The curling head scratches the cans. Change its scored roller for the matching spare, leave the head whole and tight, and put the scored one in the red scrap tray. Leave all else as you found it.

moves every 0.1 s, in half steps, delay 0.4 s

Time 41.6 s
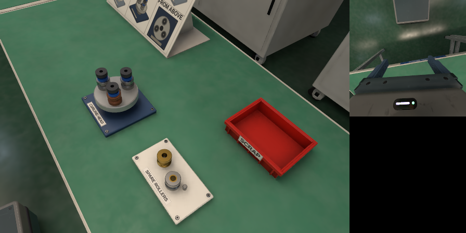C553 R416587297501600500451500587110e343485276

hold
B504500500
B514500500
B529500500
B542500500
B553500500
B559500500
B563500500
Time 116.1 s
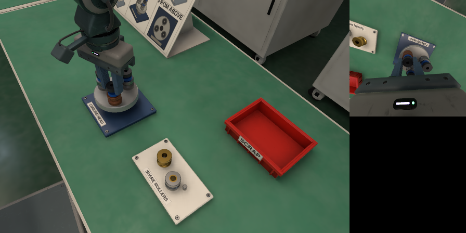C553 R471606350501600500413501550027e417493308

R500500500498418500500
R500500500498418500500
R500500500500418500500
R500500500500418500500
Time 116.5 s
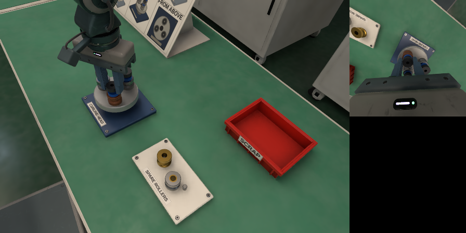C553 R471606350501600501402501520027e418493306

R500500500500418500500
R500500500500418500500
R500500500500418500500
R500500500500418500500
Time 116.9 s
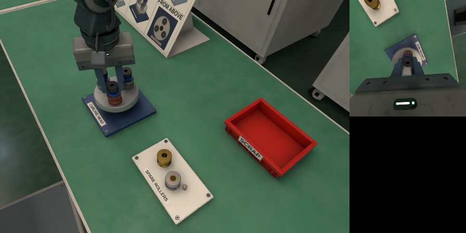C553 R472606351501600501408501461027e420494303

R500500500498418500500
R500500500498418500500
R500500500500418502500
R500500500500418502500
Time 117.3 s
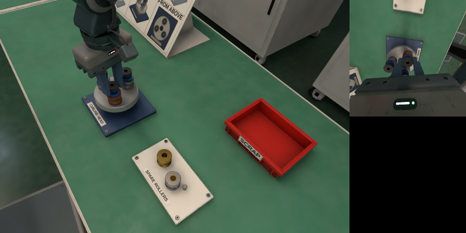C553 R472606351500600501446501416027e422495299

R500500500500418500500
R500500500500418500500
R500500500498420500500
R500500500500424500500
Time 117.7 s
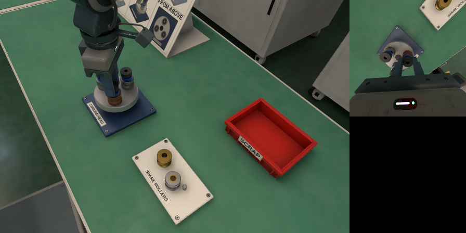C553 R472606351499600500503500400027e426497295

R500500500500428500500
R500500500500432500500
R500500500500448500500
R500500500500474500500
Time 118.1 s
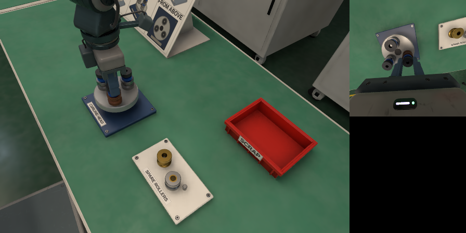C553 R471606351500600499558500418027e429499290

hold
hold
R500500500500500500500
hold
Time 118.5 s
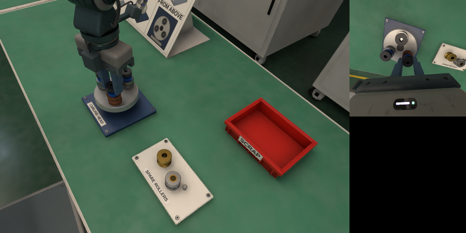C553 R471606351500600499586499450027e434504284

R500498500e503504494
hold
R498496500e506506489
R500500500e500500500
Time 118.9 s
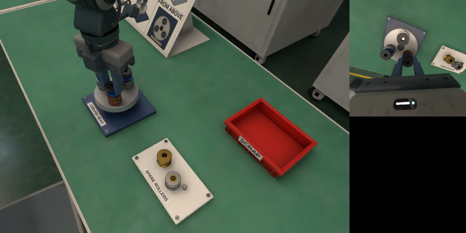C553 R471606351500600499587499451027e435504283

hold
hold
hold
hold
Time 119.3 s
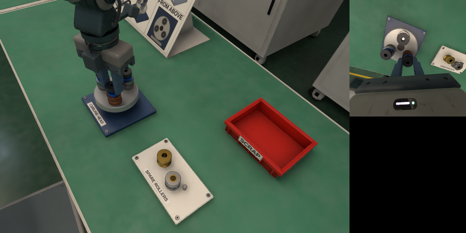C553 R471606351500600499587499451027e435505282

hold
hold
hold
hold
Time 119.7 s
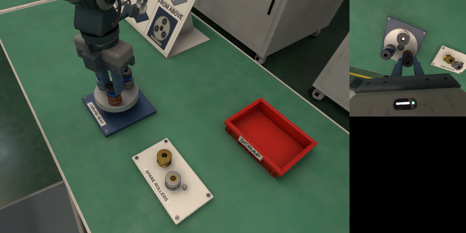C553 R471606351500600499587499451027e435505283

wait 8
R500500500500500500515
hold
hold
hold
hold
hold
hold
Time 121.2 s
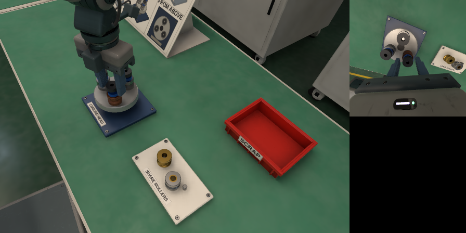C553 R471606351500600499587499451042e435505283

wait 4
R500500500500512500500
R500500500500536500500
R500500500500556500500
R500500500500562500500
R500498500500564500500
R500498500500564500500
R500500500500564500500
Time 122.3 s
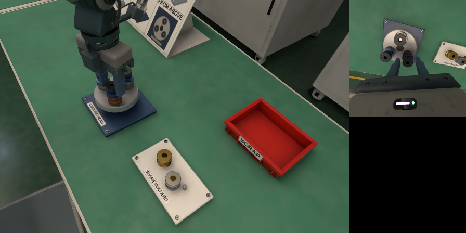C553 R471606351500600499573500432042e433503285

R500500500500562498500
R500500500500562498500
R498500500500564500500
R500500500500564500500
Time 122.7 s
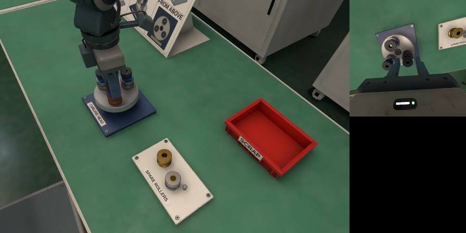C553 R471606351500600499535500406042e430500290

R500500500500564500500
R500500500500562500500
R500500500500562500500
R500498500500564500500
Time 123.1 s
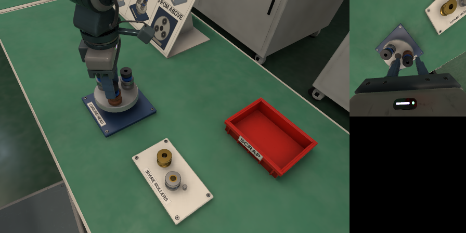C553 R472606351500600500489500401042e426497294

R500498500502564500500
R500500500500564498500
R500500500500562500500
R500500500500562500500
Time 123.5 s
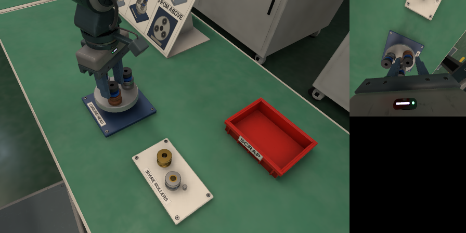C553 R472606351500600500446500416042e423496298

R500500498500564500500
R500500500500564500500
R500500500500562500500
R500500500500564500500
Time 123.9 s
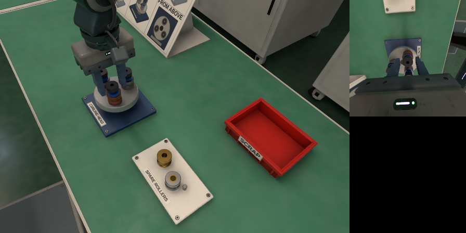C553 R472606351500600500414500449042e421494301

R500500500500564500500
R498500500500564500500
R500500498500562500500
R500500500500562500500
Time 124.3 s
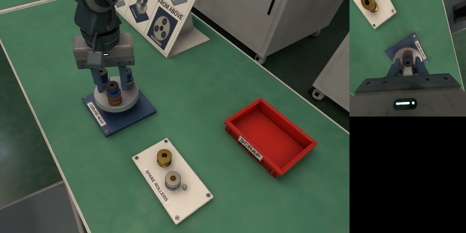C553 R471606350500600500400500499042e419494304

R500500500500552498500
R500500500500528498500
hold
hold
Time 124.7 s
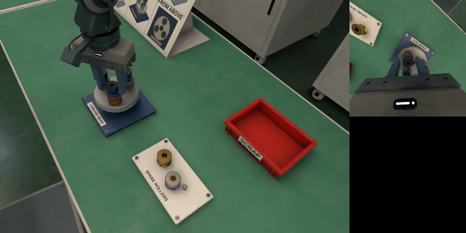C553 R471606350501600500408500538042e418493307

hold
hold
hold
hold
R500500500500500500495
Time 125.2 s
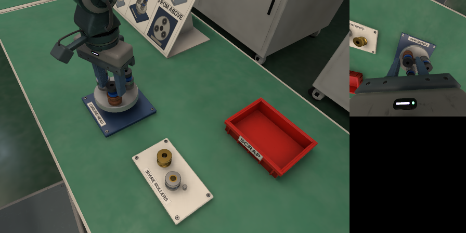C553 R471606350501600500413501549042e417493308

hold
R500500500500500500495
hold
R500498500500500500495
hold
R500498500500500500495
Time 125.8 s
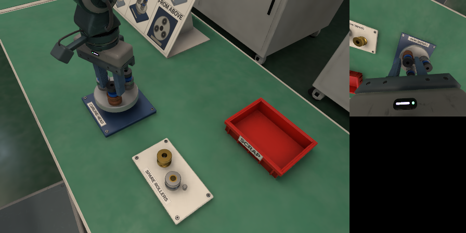C553 R471606350501600500413501549032e417493308

hold
hold
hold
hold
